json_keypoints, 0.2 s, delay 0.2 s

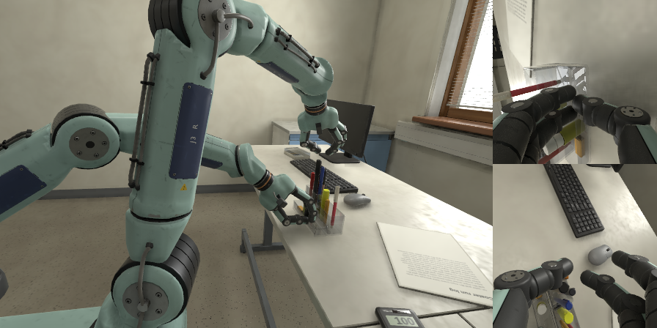R 447 -689 231, 48 -43 -77, -39 -89 25, 30, tips 0 -14 177, 15 59 181, -15 19 178. L 336 -608 41, 1 -75 -67, -1 67 -75, 0, tips 0 8 176, 15 -7 178, -15 -7 178. Camera -314 -298 426, 94 -17 -30, -17 -98 3
{"right": {"points": [389.7, -637.4, 322.8, 456.9, -666.6, 224.5, 437.3, -711.0, 237.1], "thumb": [0.0, -13.7, 176.6], "index": [15.2, 59.1, 180.8], "middle": [-15.2, 18.7, 178.1]}, "left": {"points": [334.6, -519.0, 121.3, 335.9, -601.8, 33.9, 336.1, -615.2, 48.8], "thumb": [0.0, 7.7, 175.7], "index": [15.2, -7.4, 178.0], "middle": [-15.2, -7.4, 178.0]}}

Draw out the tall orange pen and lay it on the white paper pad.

{"right": {"points": [392.5, -638.3, 316.7, 458.5, -667.7, 217.7, 438.2, -711.8, 230.0], "thumb": [0.0, -14.2, 177.3], "index": [15.2, 58.8, 180.9], "middle": [-15.2, 19.2, 178.3]}, "left": {"points": [334.7, -519.6, 115.9, 335.8, -602.2, 28.2, 336.0, -615.5, 43.1], "thumb": [0.0, 5.4, 174.8], "index": [15.2, -4.0, 176.5], "middle": [-15.2, -4.0, 176.5]}}
